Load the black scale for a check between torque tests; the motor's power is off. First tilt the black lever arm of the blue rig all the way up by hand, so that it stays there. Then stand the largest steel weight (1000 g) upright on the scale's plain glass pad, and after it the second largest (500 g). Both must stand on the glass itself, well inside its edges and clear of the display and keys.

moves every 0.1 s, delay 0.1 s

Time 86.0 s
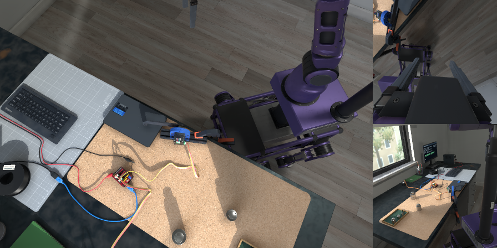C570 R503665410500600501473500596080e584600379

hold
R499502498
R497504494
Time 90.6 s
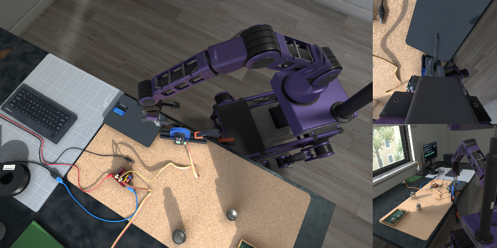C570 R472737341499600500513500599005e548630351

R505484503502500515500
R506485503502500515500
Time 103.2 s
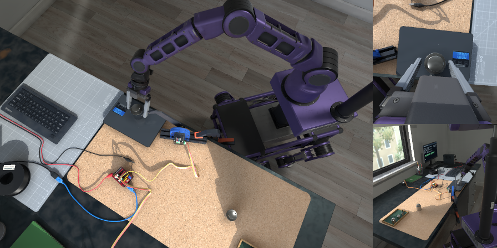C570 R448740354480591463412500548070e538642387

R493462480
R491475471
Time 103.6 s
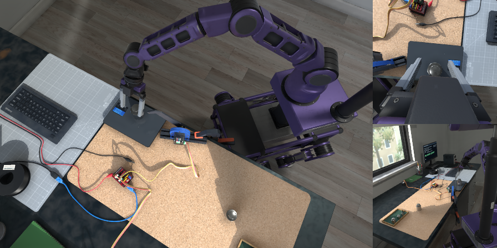C570 R445724347479591463412500548070e540637381

R515499456
R527499457502500500500
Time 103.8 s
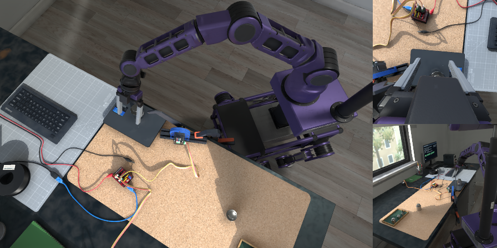C570 R445724338480591464413500549074e539638376

R534500457502501499500
R537500459502501499500
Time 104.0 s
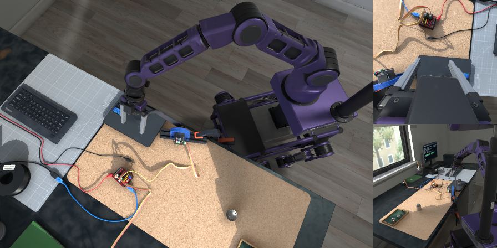C570 R451724328480592465413500549074e542634371

R539500462502501499500
R542500462502501498500
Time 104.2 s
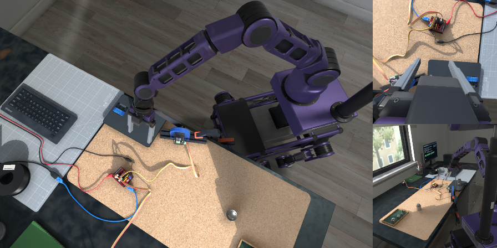C570 R458724319480592467413500550074e546629367

R543500463502501498500
R543500463
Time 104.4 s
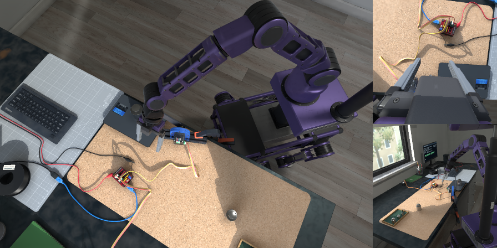C570 R467724311481593468414500551074e550624362

R543500464502500499500
R543500466502500498500
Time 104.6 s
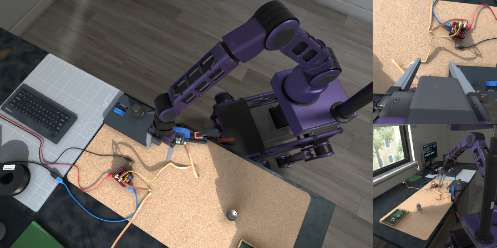C570 R477724303481593469414500551074e555620358

R544500465502501498500
R545500465502501499500
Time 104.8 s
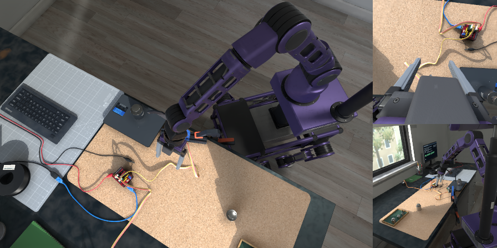C570 R486724295482594471414500551074e559617353

R545500465502501499500
R544500466502500498500
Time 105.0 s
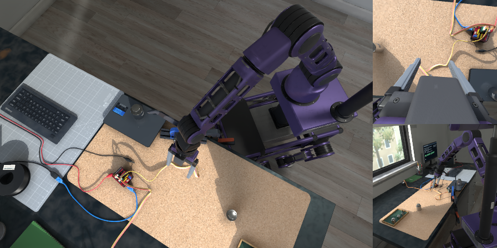C570 R496724288483595472415500552074e564615348

R544500466502500498500
R544500466502501499500
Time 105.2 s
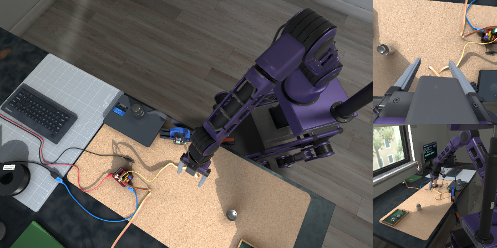C570 R506724280484595474415500552074e569613344

R545500465502501499500
R545502466502501499500
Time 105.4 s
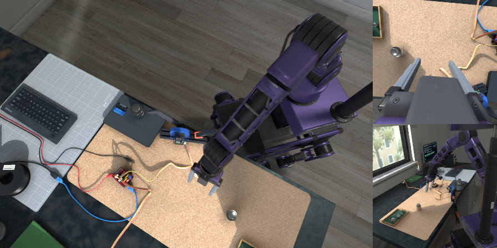C570 R515724273484596475415500553074e574612339

R544503466
R541507468501500499500
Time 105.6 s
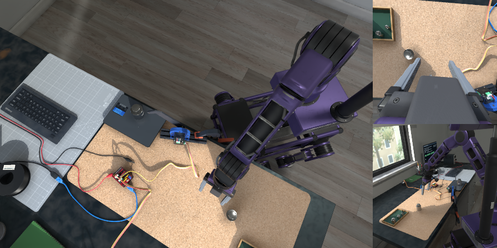C570 R525725265485596477416500554074e579612334

R537512471
R528518478
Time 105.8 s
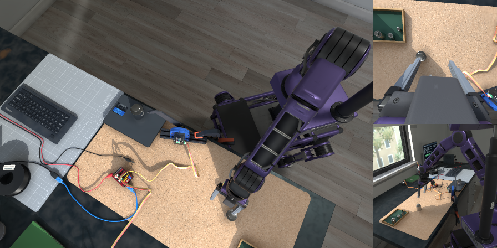C570 R534726258485596478416500554074e582612330

R519521485
R509518493
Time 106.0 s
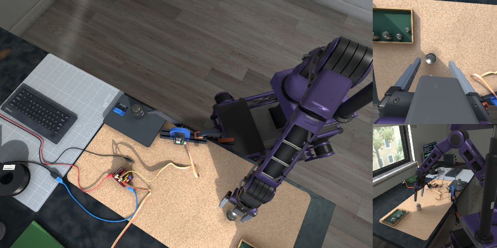C570 R540730253485596478416500554074e585614326

R504512497
R501505500
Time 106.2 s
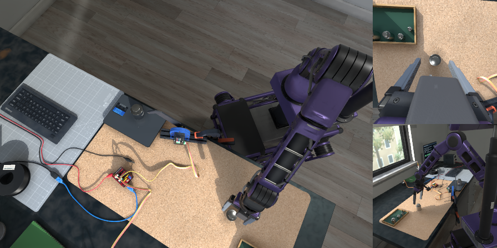C570 R543734251486596478416500554074e585616323

R500502500
hold
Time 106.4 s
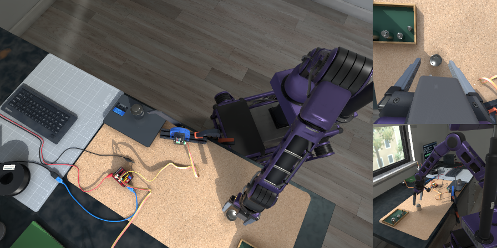C570 R543735251486596478416500554074e585616322

hold
R498504502
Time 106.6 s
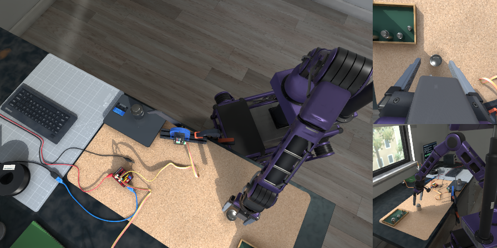C570 R543735251486596478416500554074e584616322

R497511503
R497521503501500500500
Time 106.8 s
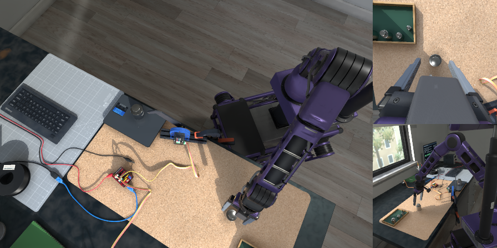C570 R542737251486596478416500554074e584617322

R497527502
R498528501
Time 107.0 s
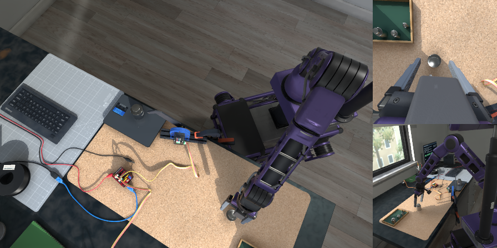C570 R542742252486597478416500554074e583619320

R499524501
R501517500
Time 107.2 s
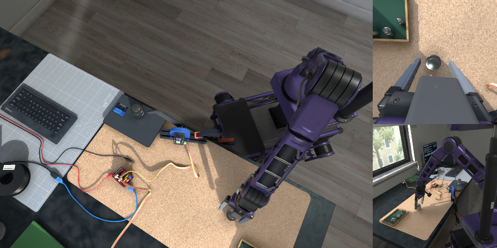C570 R541748252486597478416500554074e581622318

R500510500
R500505500
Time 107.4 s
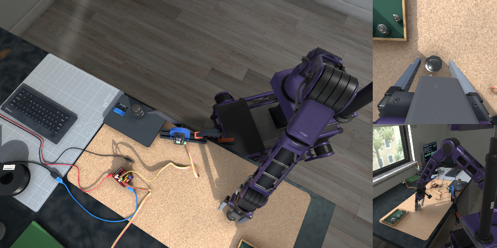C570 R542751252486597478416500554074e580624316

hold
hold
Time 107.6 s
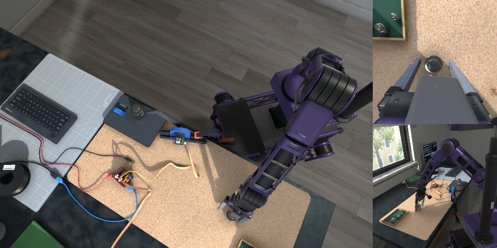C570 R541752252486597478416500554074e580625315

R500499500500500500460
R500500500500500500460
R500500500500500500460
